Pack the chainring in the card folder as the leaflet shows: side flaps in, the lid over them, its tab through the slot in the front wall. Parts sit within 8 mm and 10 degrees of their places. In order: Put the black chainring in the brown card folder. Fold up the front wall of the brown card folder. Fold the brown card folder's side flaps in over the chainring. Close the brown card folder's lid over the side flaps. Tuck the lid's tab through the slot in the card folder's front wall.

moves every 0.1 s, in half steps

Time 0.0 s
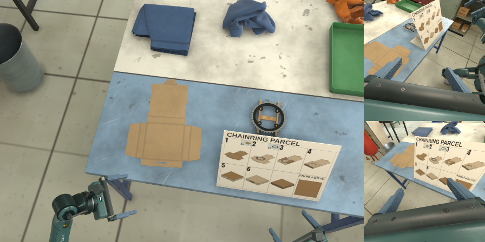C566 R567787284466557575590496543110e630817242 L441784306576558528527510404110e378805241

hold
R500496500 L500496500
R500484500e500484500 L500484500e500484500
R500470500e499470502 L500470500e500468500
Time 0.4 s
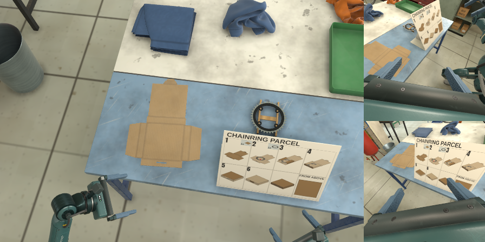C566 R567785284466557575590496543110e630816241 L441781306576558528527510404110e379804242

R500456500e501456498 L500456500e501458503
R500446500e502444494 L500446500e503452503
R500446500e502444496 L500446500e501450503
R500452500e500452500 L500452500e500452500
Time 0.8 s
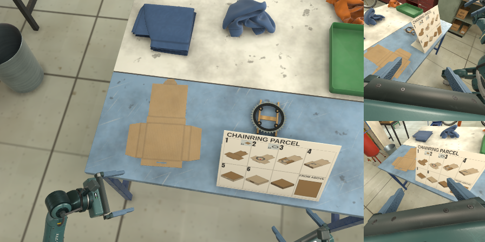C566 R567774284466557575590496543110e630805241 L441771306576558528527510404110e379794242

R500456500e500456500 L500456500e500454500
R500458500e500458500 L500458500e500458500
R500462500e499462502 L500462500e498462499
R500462500e499464502 L500462500e498462499
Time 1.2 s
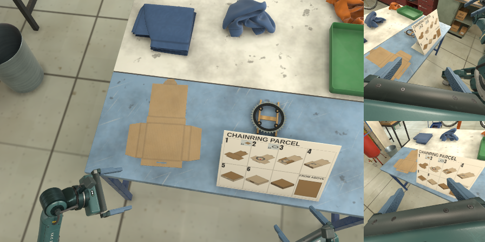C566 R567766284466557575590496543110e630796241 L441762306576558528527510404110e379785242

R500460500e499460502 L500460500e498458499
R500462500e499462502 L500462500e498460499
R500472500e496476505 L500472500e497468497
Le496484494
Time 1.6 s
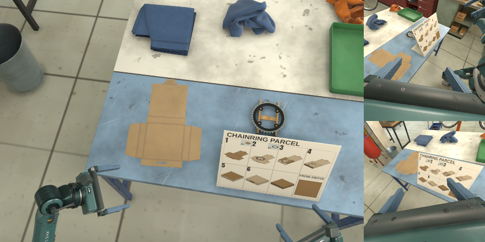C566 R567759284467557575590496543110e630789241 L441755306576558528527510404110e379777242

hold
hold
hold
hold
B501500499
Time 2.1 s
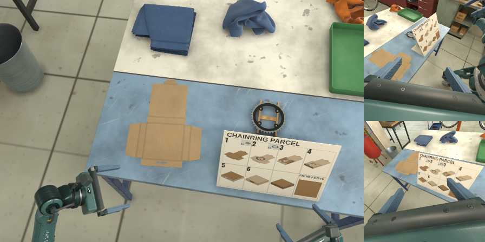C566 R567759284466557575590496543110e630789242 L441755306576558528527510404110e378776241

B506502493
B516505481
B528508467
B539511453
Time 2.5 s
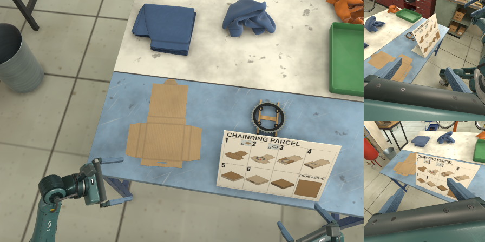C566 R568759285470556577592496539110e629789241 L444755314578558524523510403110e378776253

B548513442
B556515433
B561516428
B564516424
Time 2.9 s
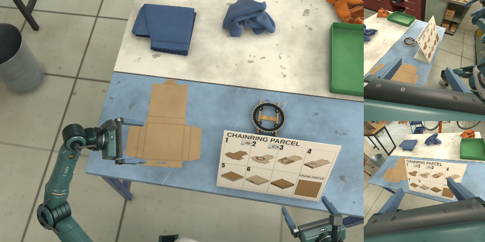C566 R574759293485556581598496521110e626789238 L457755345581558509504510401110e381776297

B564516423
B562516425
B558515431
B551513439
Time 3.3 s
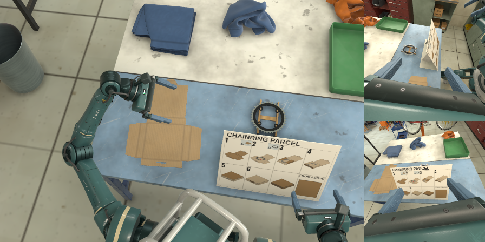C566 R583759301503557582600496499110e621789235 L480755377581558491482510402110e396776346

B543511448
B533509460
B521507473
B510503487
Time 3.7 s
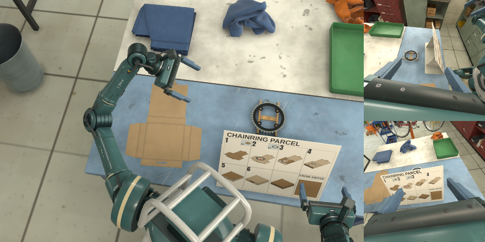C566 R589759304513557581599496487110e619789234 L497755392579558481470510405110e409776372

hold
hold
hold
hold
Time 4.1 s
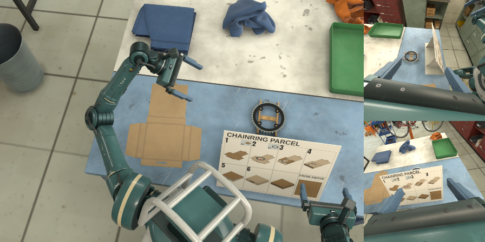C566 R590759303514557581599496486110e619788233 L497755392579558481470510405110e409776373

hold
hold
R476498511503482499493 L516530509498498499493
R450498525504464495486 L532560518496494500486
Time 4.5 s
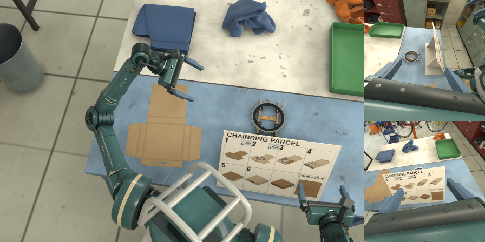C566 R586758305507555583600495494104e619789234 L499759393579558481471509405104e409777373

R438496528506454496500 L539576521495494502500
R433492524508452497490 L537574520496494500489
R429488520513448499500 L537574520496494500500
R425486518515448500493 L539574521496494500493
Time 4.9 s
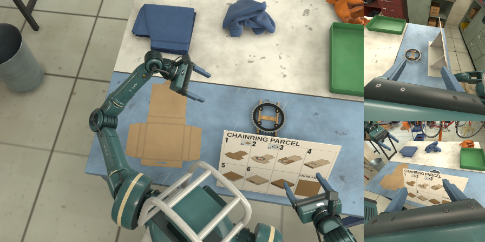C566 R572757310479550584595492529085e619789235 L507775397580558483475506403084e411784373

R422480515519448501500 L539574521496494500500
R420472510522448505493 L538574518496494500493
R419464502527446509500 L539572516496494500500
R422456500529448512493 L542572513496494500494
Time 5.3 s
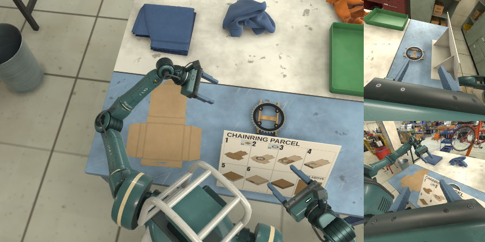C566 R555751312447535577579487560071e619790237 L516790401580557484479502402070e414791373

R426448495534450517500e502508516 L544570510
R432438491537452520493 L545568506498496499494
R444428489541458526500 L546568504
R456418492544464534494 L548568501498498499494
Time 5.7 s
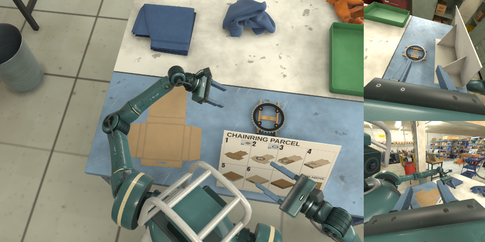C566 R542737310422505562559478577057e620791241 L525805402581557485481501402058e419798373

R473412497546472541500 L550566495
R490406502544482545493 L551566491498500499494
R513406516540496549500 L552566490
R534412534536506554493 L552566490500500500495
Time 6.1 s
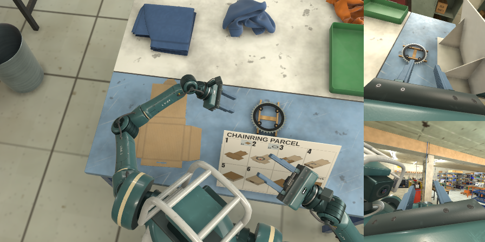C566 R542718313422462550560474575044e620798254 L536819400581556484481500402046e427804373

R557428555527520555500 L553562488
R570448571515532552493 L552560490500500500496
R567476574504536541500e514414426 L546550489
R564498570496536531500e507412438 L538542488
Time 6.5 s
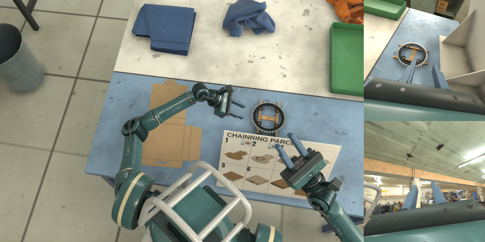C566 R555710327450436558581490558034e622790249 L547831398581556484480500402041e435809372

R566512576489538526493e503430467 L537538490501500498497
R569532583480542522500e502450490 L542540487
R570556591470546515493e502470510 L547542485
R564576590462546508500e503480519 L550542484
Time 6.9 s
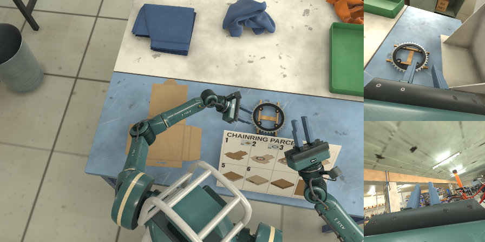C566 R569718344480442579595509531020e622779245 L556839395581556484480500402038e443813370

R554588582460544503494 L550540484500500500497
R543594568458538497500 L549532482500500500507
R533598555456532492494 L548532479
R529596545455528489500 L550530480
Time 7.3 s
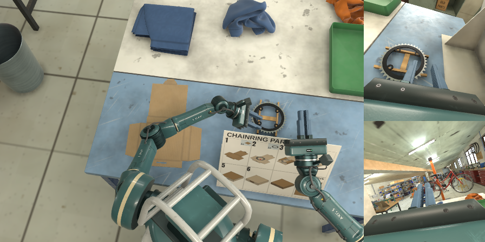C566 R578737358502469595599511501007e623777250 L566846391581556483480500402035e452815368

R524594536457526488494 L549530482
R520590526459520485500 L547530481
R516580518462516486500 L543528481500498500503
R509546508478508491500 L527516488
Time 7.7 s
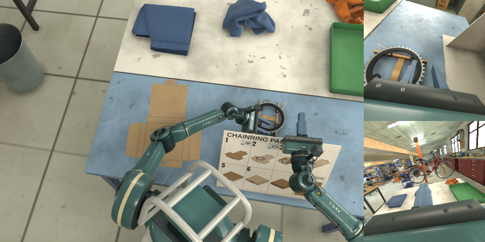C566 R582755363514495599599501486000e623776254 L576852387581556484480500402038e462816364

R503516503 L510504498500500500495
hold
hold
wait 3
L500502500
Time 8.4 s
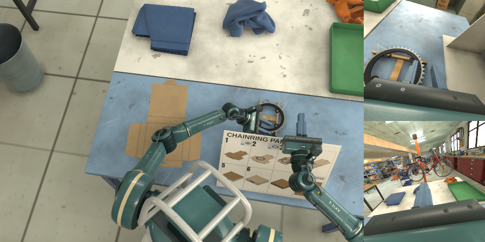C566 R582756363514496599599499486000e623776254 L576852387581556484480500402033e464816364

L502516501
L501530503
L500532500500498500500
L499524497
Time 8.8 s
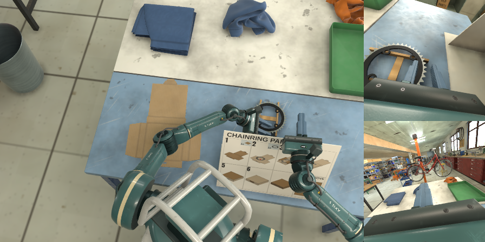C566 R582755363514496599599500486000e623776254 L576857387581556484481500402033e465818363

L500518496
L500514500500500500492
L501508503
L500502504
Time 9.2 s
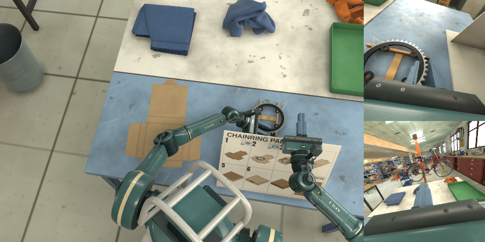C566 R582755363514496599599500486000e623776254 L576860387581556484481500402025e465819361

L500500504
hold
hold
L500500500500500500475
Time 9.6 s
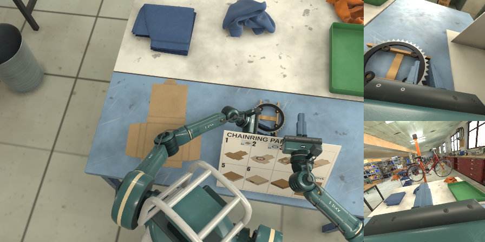C566 R582755363514496599599500486000e623776254 L576860388581556484481500402025e466819361

hold
hold
hold
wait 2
L493482501
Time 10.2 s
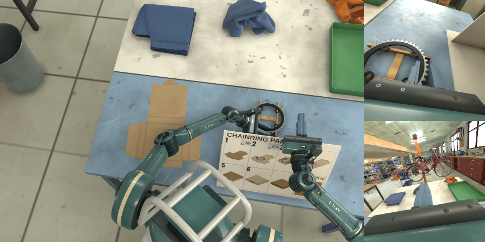C566 R582755363514496599599500486000e623776254 L576860388581556484481500402023e466819361

L481466503
R498500499 L462458508
L443462511
L428464515
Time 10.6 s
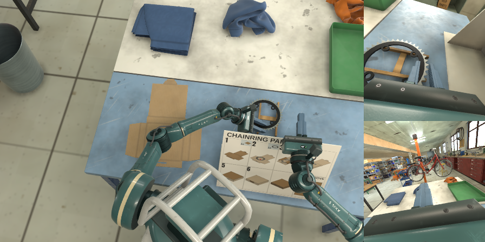C566 R582756363514496599599500486000e623776254 L569853389581556484481500402023e456817366

L419466518
L414468518
L418470515
L448480510
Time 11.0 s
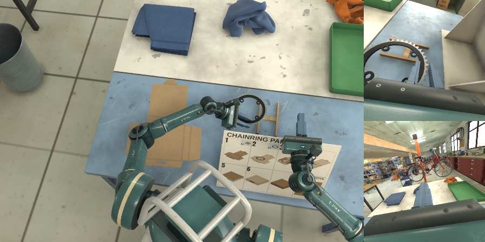C566 R582756363514496599599500486000e623776254 L552846393581556484481500402023e439816368

hold
hold
hold
hold
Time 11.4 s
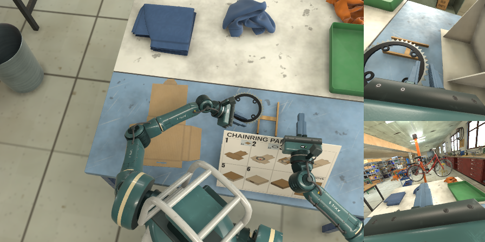C566 R582756363514496599599500486000e623776254 L549845393581556484481499402022e437816368

B498502500
B496506500
B493512500
B490517500
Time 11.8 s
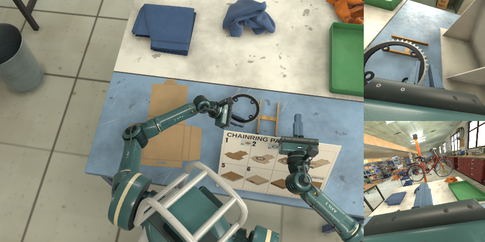C566 R579756362514496599599500486000e620776254 L546845393581556484481499402023e434816368

B487521501
B485525501
B483529500
B482532500
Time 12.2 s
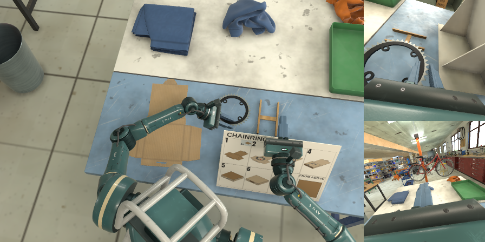C566 R566756361514496599599500486000e608776253 L533845391581556484481499402023e423816366

B480534500
B479536500
B478538500
B477539501
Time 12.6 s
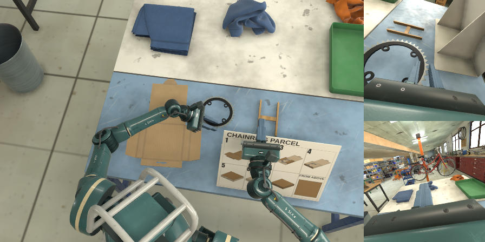C566 R548756359514496599599500486000e591776251 L515845389581556484481499402023e405816364

B477538501
L498498499502500501500 B478538500
L500500500 B479537500
B480535500
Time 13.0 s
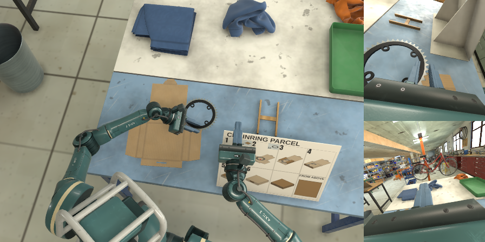C566 R529755356514496599599499486000e573776249 L496845387581556485481500402023e386816362

L500500500 B481532501
B482529500
B484526500
B487522500
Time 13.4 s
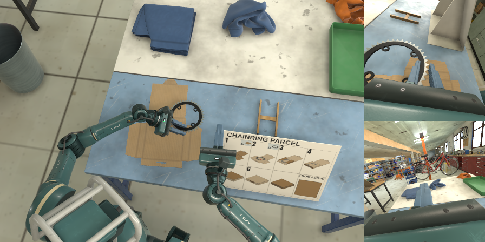C566 R517755355514496599599499486000e558776247 L484845385581556485481500402023e372816360

B490518501
B493513500
B496508500
hold
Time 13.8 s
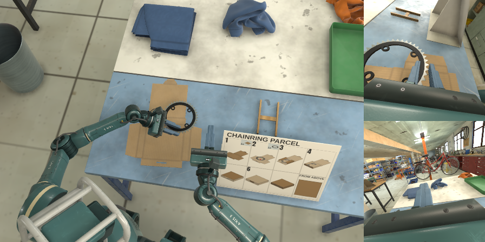C566 R510755354514496599599499486000e551776246 L477845384581556485481500402023e365816359

hold
hold
hold
hold
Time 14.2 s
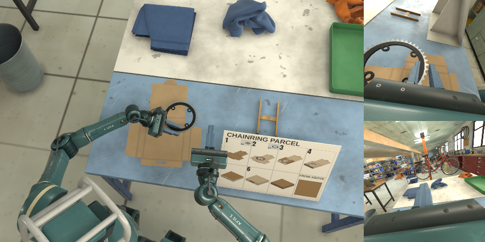C566 R510756354513496599599500486000e551776246 L477845384581556485481500402023e365816359

R474532515489496500500 L482506477500498500500
R447566532480494502500 L463514454500494500500
R433580541473492502500 L455520448500494500500
R433580539473492502500 L459518454500496500500
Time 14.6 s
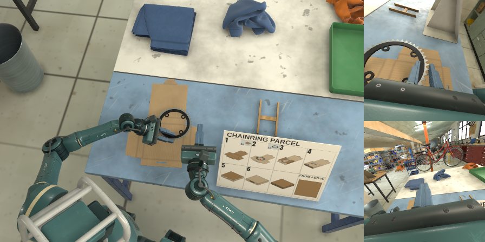C566 R499768361509511599600499491000e551778257 L470848376582556488485500401023e356817357

R439582535473492502500 L465520459500496500500
R440586533473490502500 L470522463500496500500
R443588532474488500500 L474522469
R448590530474488500500 L479520474500498500500
